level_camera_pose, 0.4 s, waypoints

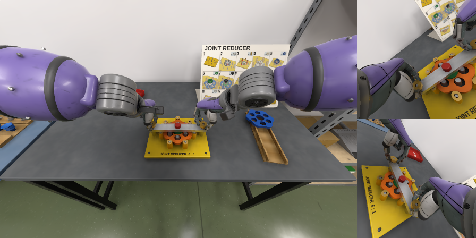R 95 333 305, 1 100 -1, -61 1 79, 20, tips 13 29 124, 25 64 125, 6 65 124, -10 43 55. L -101 333 306, 1 100 0, -5 0 -100, 20, tips 14 -29 123, 24 -65 125, 6 -65 124, -11 -43 56. Base. Head 0 45. Camera 413, 0 71 71, 100 0 0
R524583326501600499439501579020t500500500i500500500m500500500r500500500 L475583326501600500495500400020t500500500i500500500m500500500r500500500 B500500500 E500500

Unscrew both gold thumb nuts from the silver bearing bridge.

R524583327501600500408500538005t504532487i497485495m500486495r500499501 L475583327500600500546500411005t508462482i497519493m500516493 E501500
